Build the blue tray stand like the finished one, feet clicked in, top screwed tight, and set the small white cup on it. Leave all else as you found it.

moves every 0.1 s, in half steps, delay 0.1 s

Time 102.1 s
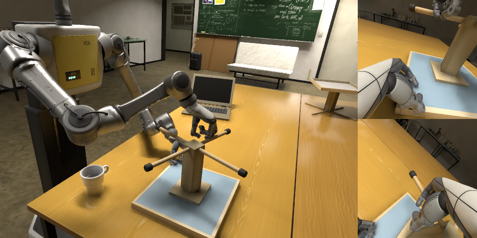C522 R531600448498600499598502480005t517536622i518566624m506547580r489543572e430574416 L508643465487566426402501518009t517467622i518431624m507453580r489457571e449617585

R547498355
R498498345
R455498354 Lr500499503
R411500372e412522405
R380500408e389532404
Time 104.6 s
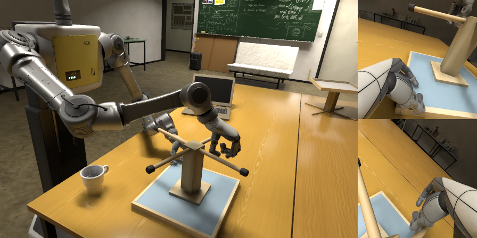C522 R540599414499600500598501480005t517535622i518566624m506547580r489543572e429566408 L508643465487566426402500518009t517467622i518431624m507453580r490457571e449617585

R466500463 Lr499499503
R473500475 Lt500502501
R483500486
Rt499497501
Rt499495501 Lr500499503
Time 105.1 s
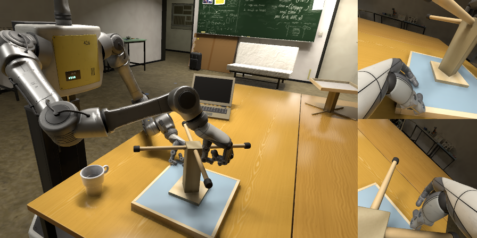C522 R533599405500600500598500480001t518539621i518566624m506547580r489543572e422568400 L508643465487566426402500518009t517467622i518431624m507453580r489457571e449617585

Rt499493502
R495500497 L498512500498502500500
R495482497502498500500t499492502 L501496502499512498500
R490460498506498501500t499492501 L507474506499524496500r501499503e573456540
R479448501512496503500 L514444510496546489500t500501500r501500500e631408564
R464448506516496502500t500501500 L519424515495564485500t500499499r500501498
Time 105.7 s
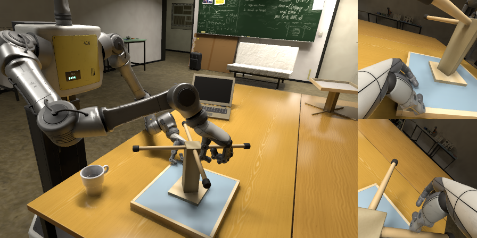C522 R532596404499600502598501480008t517533623i518566624m506547580r489543572e422566399 L508641465482567428403502526010t516469623i518431624m507453580r489456574e456613589

R443460505522496501500t501504499 L521426515493568486500
R427478503526494502500 L522436509492564492500r500500498
R418492501526494502500 L520448501490554498500r500500499
R414500500526494502500 L521460497489542502500
R399510501529494501500 L524472493486530505500
